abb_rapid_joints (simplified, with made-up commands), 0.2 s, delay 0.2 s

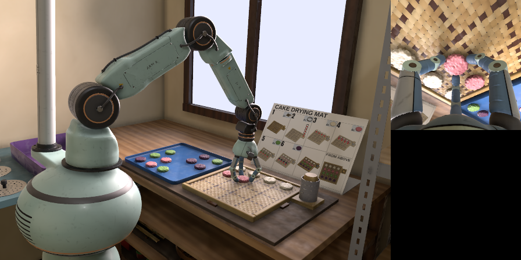R joints 14 48 94 3 34 -126, 516 -128 843, -1 1 -100, -35 94 1, 46, tips 0 -31 146, 27 15 146, -27 15 146. Torso joints 315. Base. Camera -440 -858 1349, 67 70 -26, 73 -69 2
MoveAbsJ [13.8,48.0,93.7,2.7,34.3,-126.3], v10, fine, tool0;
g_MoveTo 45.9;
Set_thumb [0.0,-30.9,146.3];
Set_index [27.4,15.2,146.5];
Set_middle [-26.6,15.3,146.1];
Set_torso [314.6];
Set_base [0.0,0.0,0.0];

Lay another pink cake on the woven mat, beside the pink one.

MoveAbsJ [13.8,48.1,93.8,2.6,34.0,-126.1], v10, fine, tool0;
g_MoveTo 52.6;
Set_thumb [0.0,-35.5,146.3];
Set_index [31.7,17.1,146.5];
Set_middle [-30.2,17.7,146.3];
Set_base [-0.1,0.0,0.0];
